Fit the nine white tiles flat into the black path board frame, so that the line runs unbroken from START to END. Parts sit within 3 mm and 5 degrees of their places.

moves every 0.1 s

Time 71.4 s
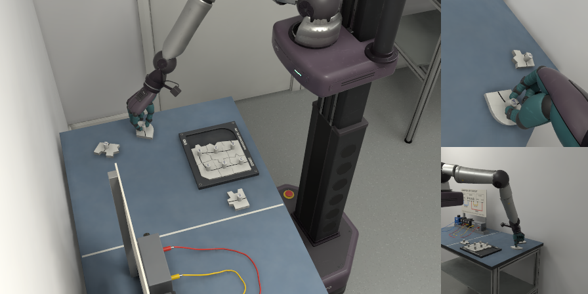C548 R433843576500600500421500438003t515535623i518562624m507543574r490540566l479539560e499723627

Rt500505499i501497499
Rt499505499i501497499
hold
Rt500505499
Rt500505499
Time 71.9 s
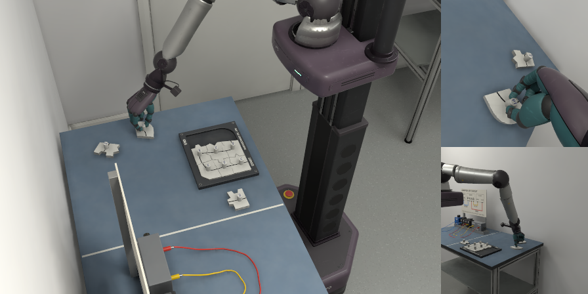C548 R433843576500600500421500438001t514537623i519562624m507543574r490540566l479539560e499723627

hold
R501498500
R502489500
R504477499
R515461498500499501500
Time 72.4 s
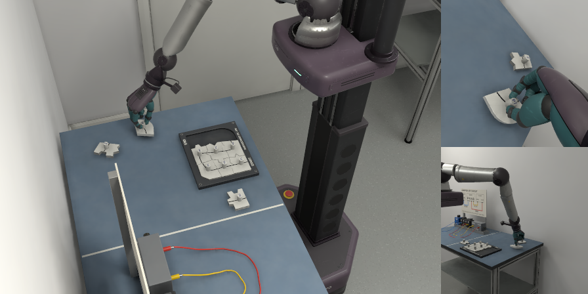C548 R434838576500600500422500438001t514537624i519563624m507543574r490540566l479539560e499720627

R530451497500497500500
R550457496500496500500
R565470494500495500500
R575484492500494500500
R578493492500493499500
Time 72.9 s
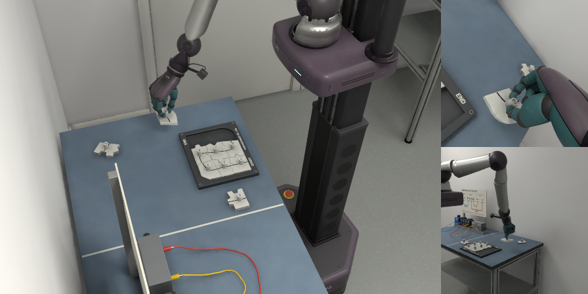C548 R457824574499600500426500433001t514537624i519563624m507543574r490540566l479539560e506700632

R580497492500493499500
R580500492500493499500
R580503491500493499500
R577508491500494499500e518512515
R568519493500495500500e515525516
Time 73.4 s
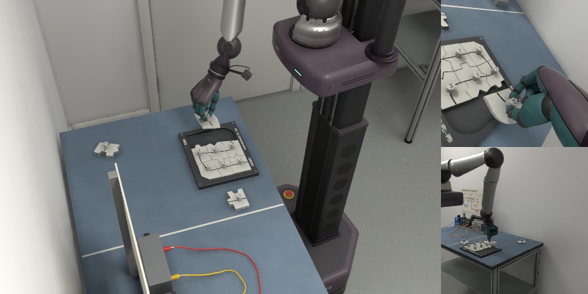C548 R491826571500600500433500426001t514537624i519563624m507543574r490540566l479539560e514699639

R555529494500496500500
R535532496
R517527497500498499500
R505517499
hold
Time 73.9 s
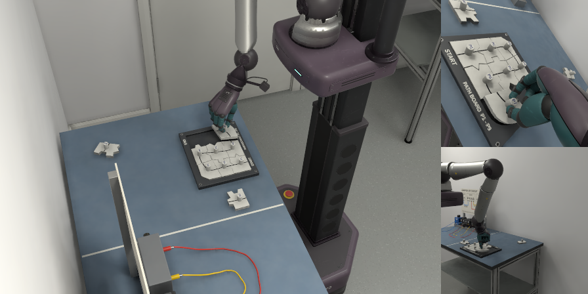C548 R502837570500600500435500424001t514537624i519563624m507543574r490540566l479539560e516712642

hold
hold
hold
R501501500501499500500
R501502500
R501504500501499501500
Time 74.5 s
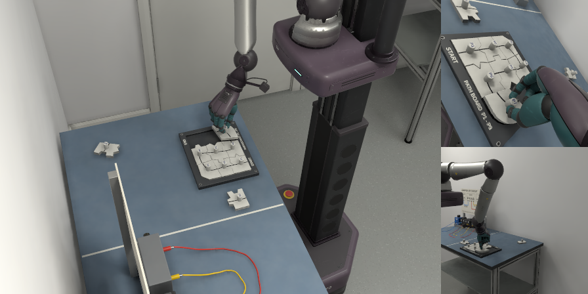C548 R503838570501600501436501423001t514537624i519563624m507543574r490540566l479539560e515712641

R501505499
R501506499
R500507499
R500507500
R501507500
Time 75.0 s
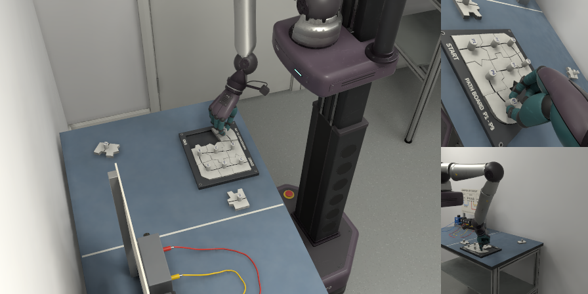C548 R502841570500600501436501423001t514537624i519563624m507543574r490540566l479539560e515715641

R501505500
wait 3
Rt500502499i500498499
R501499500t499500500i500500501
Rt500498500i500502500
R500497499t500496500i500504500
R500489499t500495500i500505500
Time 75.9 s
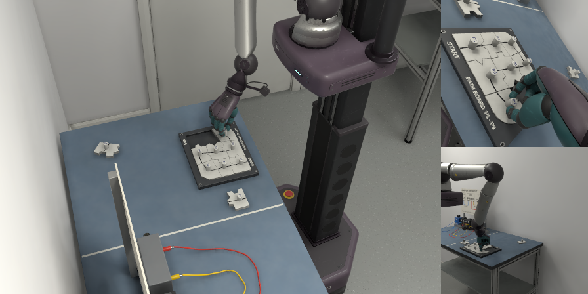C548 R503841570500600501436501423004t514535624i519565624m507543574r490540566l479539560e515716641

R496479499t501491500
R481469497t501492501i498501501
R462465493t501493501i497500501
R444471490i497500500
R433481488i498501500
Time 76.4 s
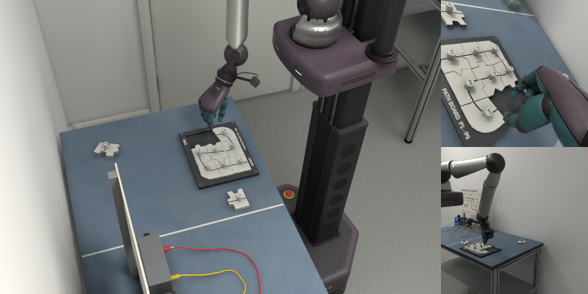C548 R492830568500600502436501423016t515525625i516568626m507543574r490540566l479539560e510703637

R428491488
R426496488
R426498488
R426499488
R426499488
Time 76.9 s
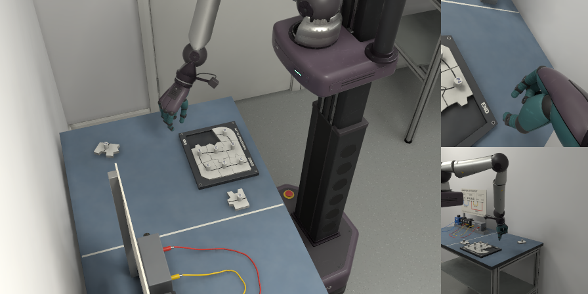C548 R460828563500600501436501423017t515524625i515569626m507543574r490540566l479539560e500702627

R426499488499500501500
R426499488
R426499489
R427499489e478530473
R428502489
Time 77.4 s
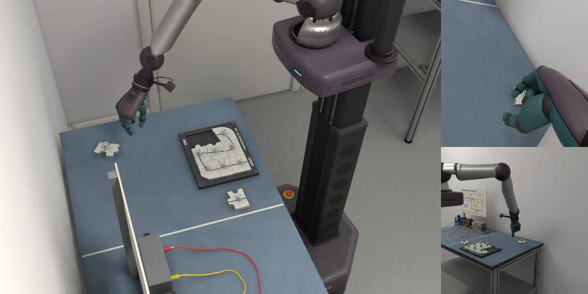C548 R427828557500600501437501423017t515524625i515569626m507543574r490540566l479539560e492714618

R433508489
R442516490
R461520494499501501500
R481520498
R494513500
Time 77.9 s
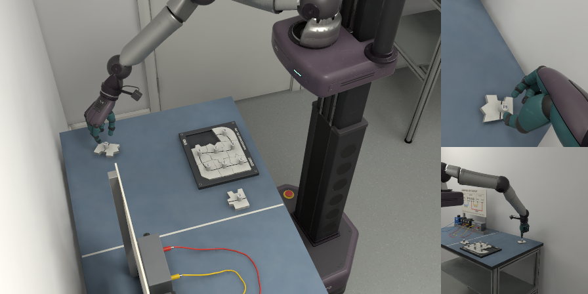C548 R405835553501600500436500423017t515524625i515569626m507543574r490540566l479539560e485730605

R500506501
hold
hold
hold
R501508500t500502500i500499500
R501515500t501507499i501494499m500500499r500500499l500500499
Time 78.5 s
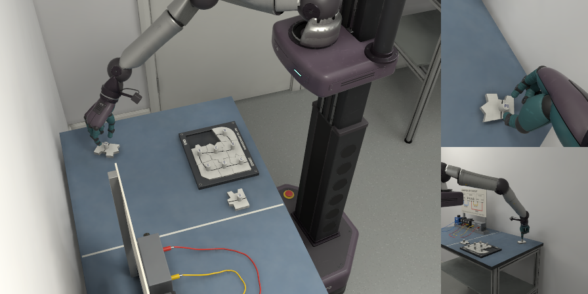C548 R405837554500600500436499423017t515524625i515569626m507543574r490540566l479539560e486733605

R501519499t501502500i500499500m499500500r499500500l499500500
R501516499t500505499i500496499m499500500r500500499l500500499
Rt500499500i499500500r500500501l500500501
R502504500
hold
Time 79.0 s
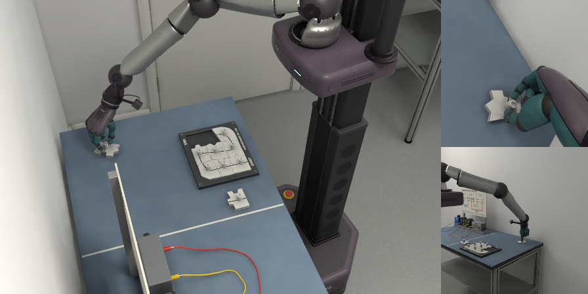C548 R405843554500600500436499423011t515528624i515566625m506543574r490540566l478539560e486738602

hold
R501499500
hold
Rt499502500i501499500
R501499500t500505499i502497499
hold
Rt500504499i501497499
Rt500504500i501497499
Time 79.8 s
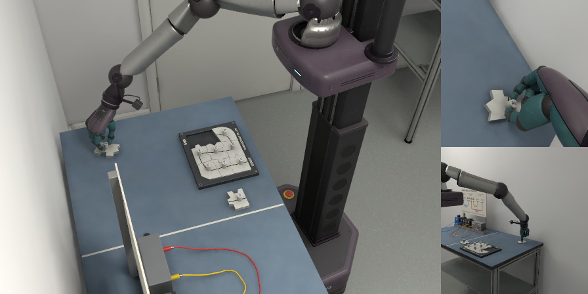C548 R405843554500600500436499423006t515532623i517563624m506543574r490540567l478539560e486739602

Ri501497499
Rt501503500i501497499
Rt500504500i501497499
Rt500505499
Rt500506499i501497499
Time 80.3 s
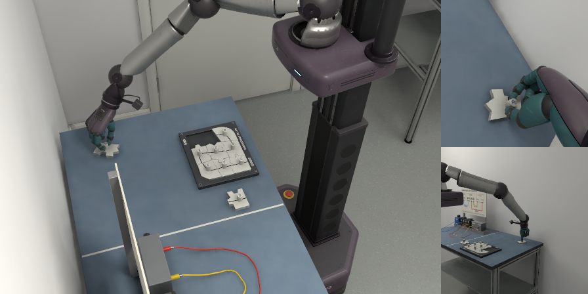C548 R405843554500600500436499423002t515535624i519561624m506543574r490540567l478539560e486739602

Rt500506498
Rt500506498
Ri500496499
hold
R501497500
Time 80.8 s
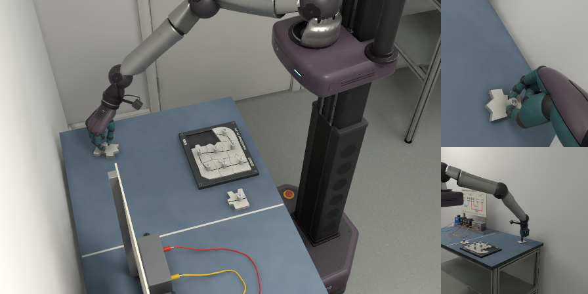C548 R405843554500600500436499423001t515537623i519562624m506543574r490540567l478539560e486739602

R501489500
R503478500
R512462501500504500500
R526452502500509500500
R544456505500515500500
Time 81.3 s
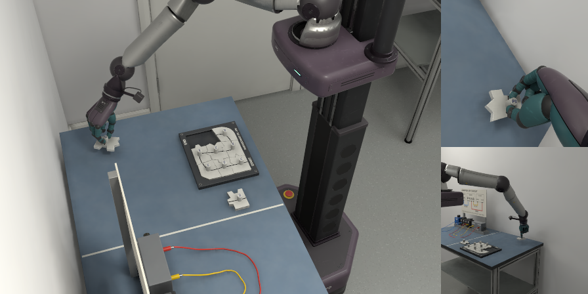C548 R408832554499600500433499426001t514537623i519563624m506543574r490540567l478539560e486725608

R560469508500520499500
R569484510500523499500
R573492510500525499500
R573497511500526499500
R573499512500526499500
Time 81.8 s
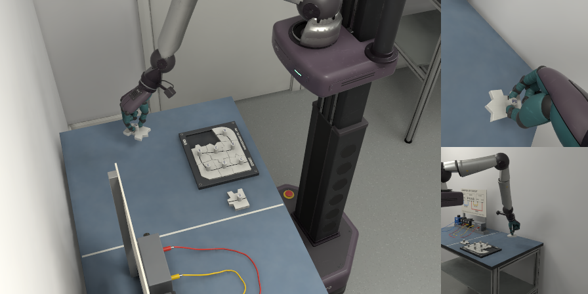C548 R435824558499600499412499452001t514537623i519563624m506543574r490540567l478539560e486695604

R573500512501526500500e498480482
R573500511501525500500e498491489
R573500510501525499500e498501496
R573501509501525499500e497511501
R573505509501525499500
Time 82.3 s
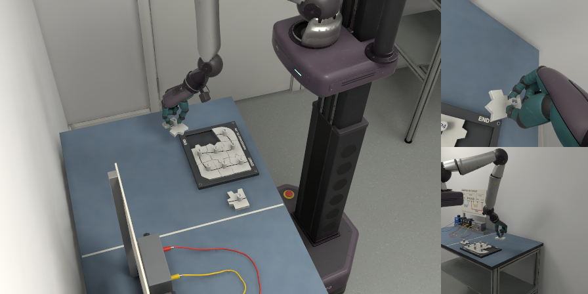C548 R466824563499600499401499489001t514537623i519563624m506543574r490540567l478539560e486691601

R571510509501524500500
R561522507500521500500
R549531506500517500500
R531532503e497554504
R516527502500505499500e499538503
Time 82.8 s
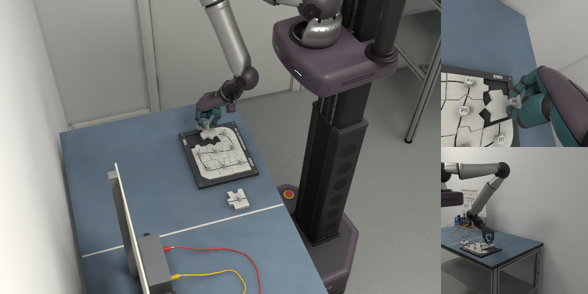C548 R489833567499600500402499518001t514537623i519563624m506543574r490540567l478539560e483711604

R506516500
hold
R501502500
hold
hold
hold
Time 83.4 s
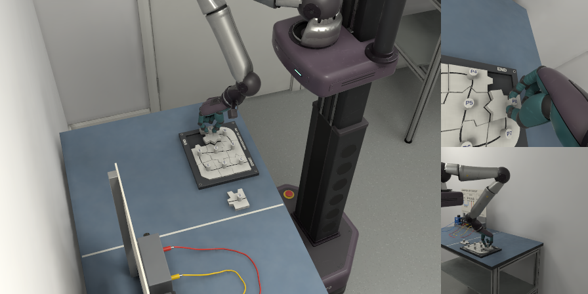C548 R491838567500600500402500519001t514537623i519563624m506543574r490540567l478539560e483716604

R501500500500499503500
R501502500500497505500
R501504501
R501506501
R501506500
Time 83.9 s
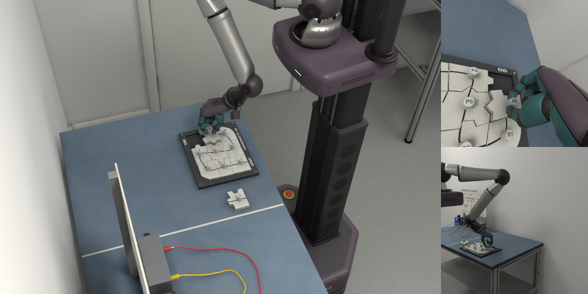C548 R490839567496600500402496517001t514537623i519563624m506543574r490540567l478539560e484719604

R501507500499500501500
R501507500
R501507500
R501505500500500500500
hold
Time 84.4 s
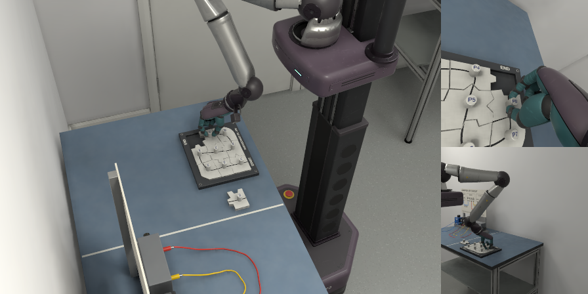C548 R490842567495600499402496517000t514537623i519563624m506543574r490540567l478539560e484722604

hold
R501500500t501503499i500497499
R501499500t500501500i500499500
Rt500499500i500501500
R501497500t500497500i500503500
R501488500t500496500i500504500
R502478497500497500500
R506468487500488500500t500492501i498502501
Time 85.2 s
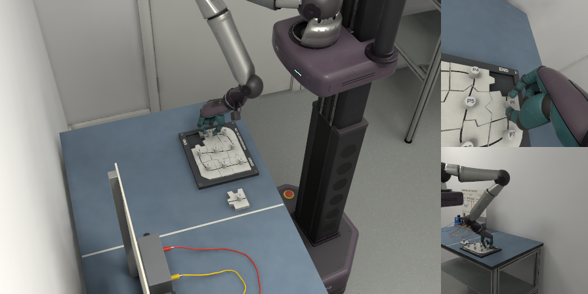C548 R490838567496600499401496516007t514533623i519567624m506543574r490540567l478539560e483719604

R511464473500478500500t501492501e493464485
R514471462500468499500t501493501i497501501e492469476
R517481455501463499500t501496500i498501500e490478468
R518491453501460499500e490486464
R518497451500459499500i499501500
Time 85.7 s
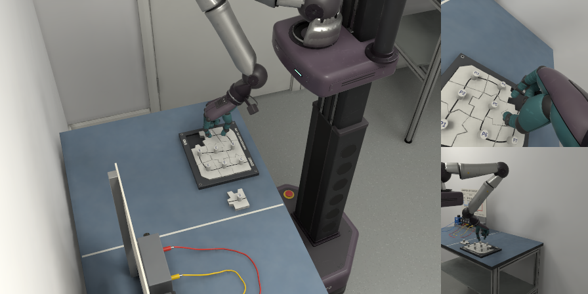C548 R496828551497600499404497472016t515525624i516569625m506543574r490540567l478539560e480707593

R518499452500459499500
R518499452500459500500
R519499451500459500500
R518499451500459500500
R518500451501459499500
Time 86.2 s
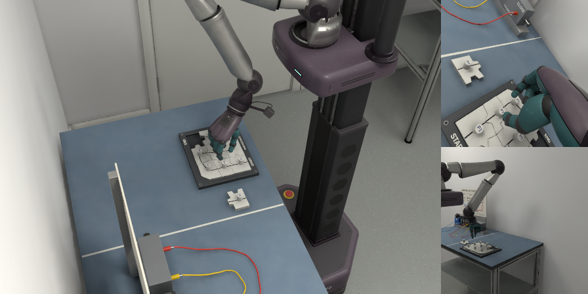C548 R504828530499600498438498422017t515524624i515570625m506543574r490540567l478539560e477702574

R518500452501459500500e502485460
R518500452501459500500
R518502453500460500500
R516509455500462500500
R514516461501467500500
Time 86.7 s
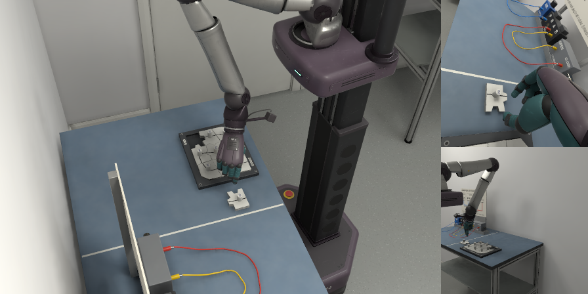C548 R511829509500600499494499400017t515524624i515570625m506543574r490540567l478539560e479698557

R510520473501477500500
R506520486500488500500
R503514496
hold
hold
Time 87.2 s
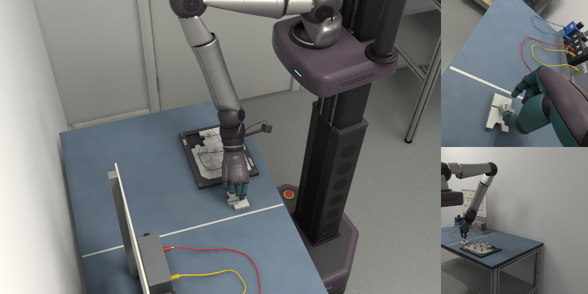C548 R514836502500600500515500401017t515524624i515570625m506543574r490540567l478539560e478704552

R500500501
hold
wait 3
R500499502
hold
hold
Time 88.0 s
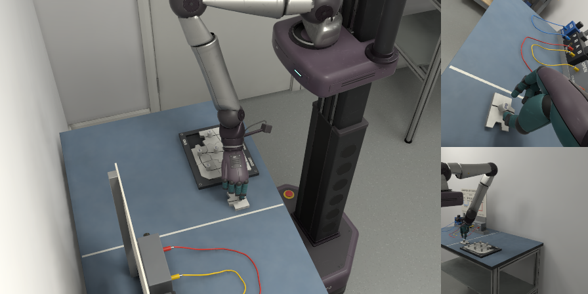C548 R514836502500600500514500401017t515524624i515570625m506543574r490540567l478539560e478705552

hold
hold
R501508501t500501500i500499500r500500499
R501516501t500506499i500494499m500500498r500500497l501500498
R501519501t500501500i500499500m500501501r500500499l500500499
R501516501t500504499i500496499m500501499r500500499l500500499
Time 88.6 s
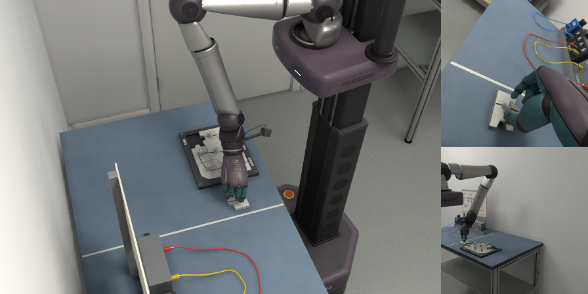C548 R514841502500600500514500401013t515527624i516567625m506543573r490540565l479539559e478709552

R501510501t500499500i499500500m500500502r500500501l500500501
Rt500504499i500495499m500500499r500500499l501500499
Rt500503500m500500497r500500497l501500497
Rt500497501i500502501m500500501r500500501l500500501
Rt500500501i500499500m500500501r500500501l500500501
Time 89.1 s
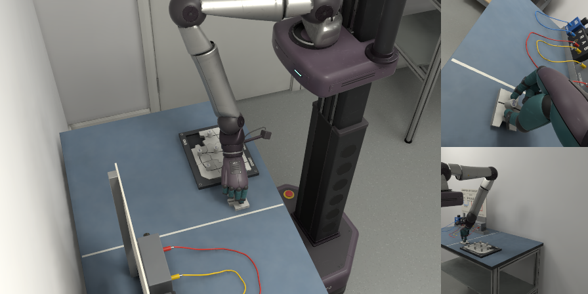C548 R514843503500600500514500401011t515528624i515565625m506543572r490540564l479539558e478711552

Rt500498501i500502501m500500503r500500503l500500502
Rt499501501i501497499r500500501
Rt500504500i501497499
Rt500505499
Rt501506499i501497499
Rt501506499i501497499
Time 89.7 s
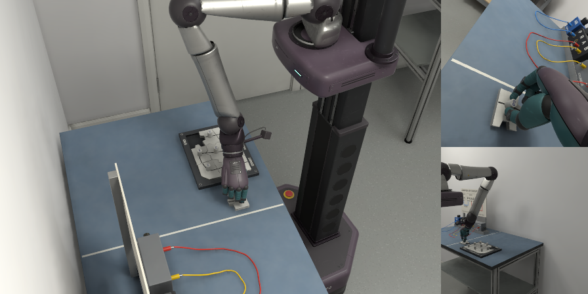C548 R514843503500600500514500401004t515533624i517562624m506543574r490540566l479539559e478711552

Ri501497499
Rt500506499i501497499
Rt500506498
Rt499506498
Rt500506498
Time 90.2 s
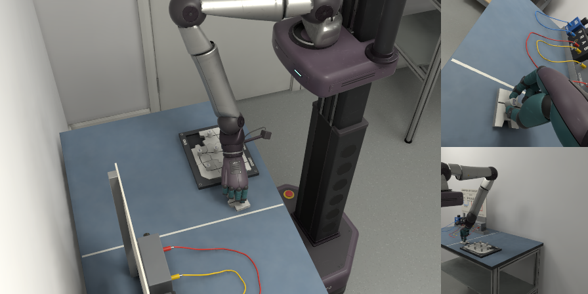C548 R514843503500600500514500401001t515536623i518562624m506543574r490540566l479539559e478711552

hold
hold
R501489500
R500477501500501500500
R497460505500508500500
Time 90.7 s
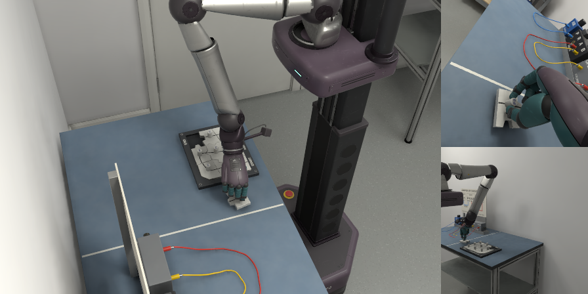C548 R514838503500600500513500401001t514537623i518562624m506543574r490540566l479539559e478708552

R494451511500516500500
R491456518500527500500
R488470524500535500500
R485485527500540500500
R484494528500542500500
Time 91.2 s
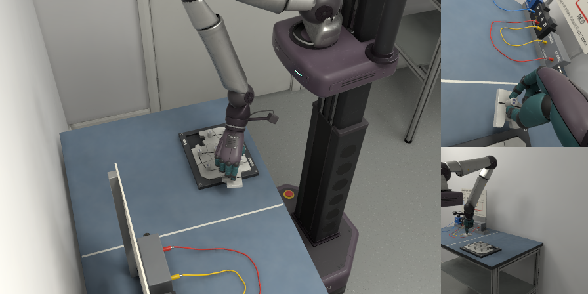C548 R509824511500600500469500405001t514537623i518562624m506543574r490540566l479539559e480693554

R484498528500542500500e496511511
R484500528500542501500e494515514
R485500528501542501500
R485500528501542501500
R485500528501542500500
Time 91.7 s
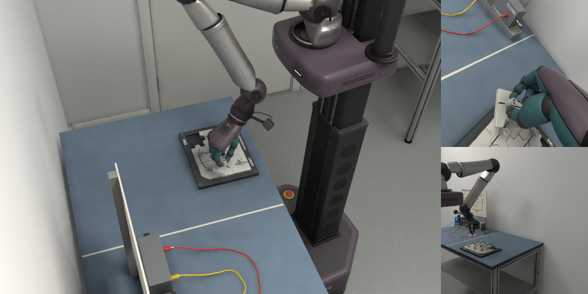C548 R502824522500600500419500442001t514537623i518562624m506543574r490540566l479539559e478699560

R485500527500542500500
R485500527500543500500e497516518
R485500527500543501500e497517520
R485500527501542501500e498516520
R485500527501542500500
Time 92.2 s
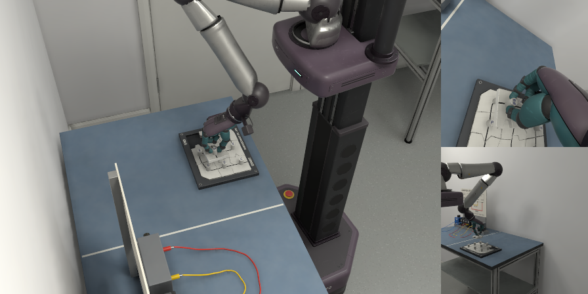C548 R495824534500600500400500501001t514537623i518562624m506543574r490540566l479539559e477705568

R485500527500542500500
R485500527500542500500
R485500527500542501500e501509524
R484499526501542500500e502508527
R485499527501542500500
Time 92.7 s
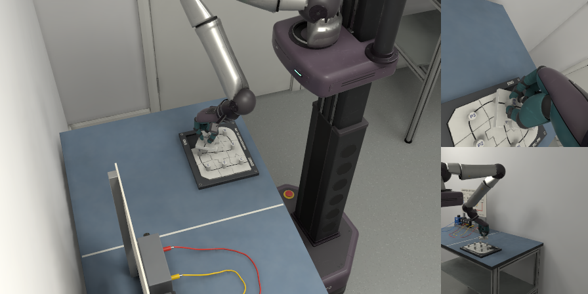C548 R487824545500600501420499560001t514537623i518562624m506543574r490540566l479539559e477709578

R485499527500542500500
R485500527500542500500
R484500527500542500500e506507529
R484503527500542500500e507512529
R485508526500541500500e507516527
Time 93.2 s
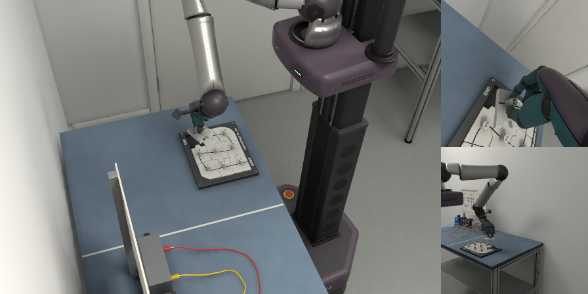C548 R480825557500600501471499596001t514537623i518562624m506543574r490540566l479539559e479711590

R487520523500536500500
R490530519500530500500
R494532512500519500500
R498527506
R500516502
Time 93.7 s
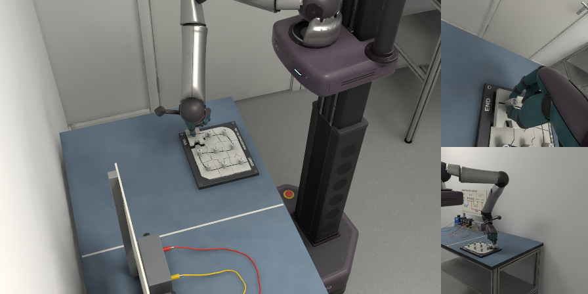C548 R476836563500600501505499600001t514537623i518562624m506543574r490540566l479539559e480721595

hold
hold
R501500500500500500500
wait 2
R501500501502498499500
R501502501503497499500
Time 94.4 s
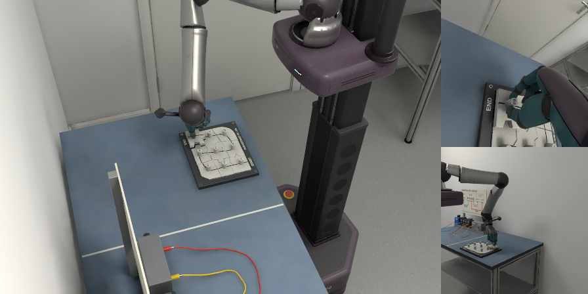C548 R476837563501600501505499600001t514537623i518562624m506543574r490540566l479539559e480723594

R501504501503497499500
R501506501
R501506501501499500500
R502507501
R502507500
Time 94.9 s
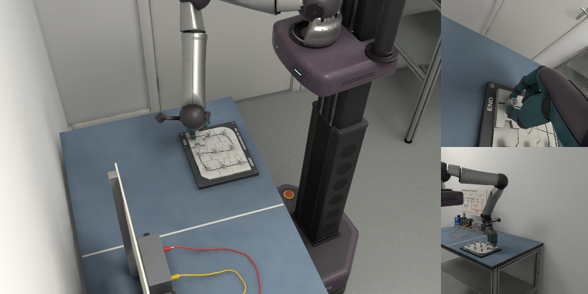C548 R477840563501600504502496600001t514537623i518562624m506543574r490540566l479539559e480725592

R501507500
hold
hold
hold
hold
R501497501
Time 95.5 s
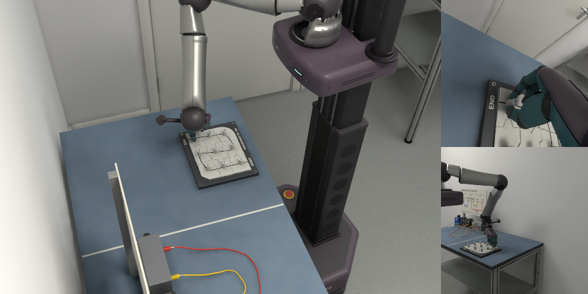C548 R477842563501600504502496600001t514536623i518562624m506543574r490540566l479539559e480726591

R501492501
R500488501
R500487501
R501490500
hold
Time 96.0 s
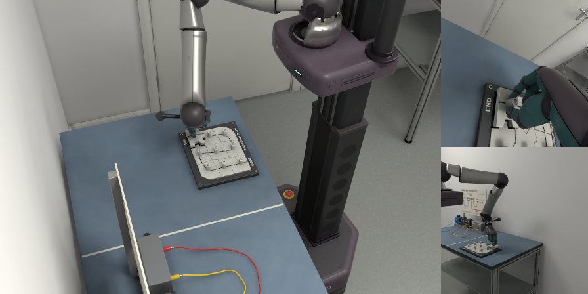C548 R477838563501600504502496600001t514537623i518562624m506543574r490540566l479539559e480723592

R501498500
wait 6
R501502500497500498500
R500504501495500496500
R500506501495501496500
R500506501
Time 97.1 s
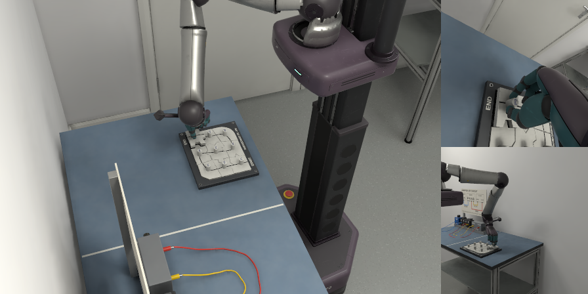C548 R477839563505600500502500600001t514537623i518562624m506543574r490540566l479539559e480723595

R501507500
R501507500
R501507500
R501507500
hold
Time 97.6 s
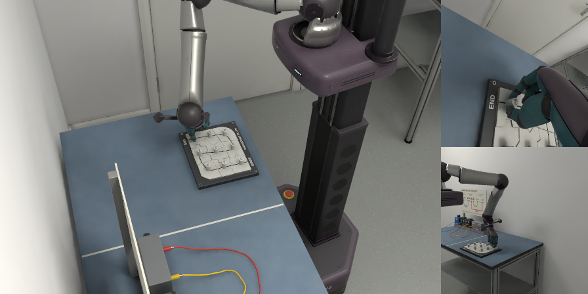C548 R477842563506600499502501600001t514537623i518562624m506543574r490540566l479539559e480725594

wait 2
Rt501504499i500497499
R501499500t500501500i500499500
Rt500499500i500501500
R501497500t500497500i500503500
R501488500t500496500i500504500
R501476499
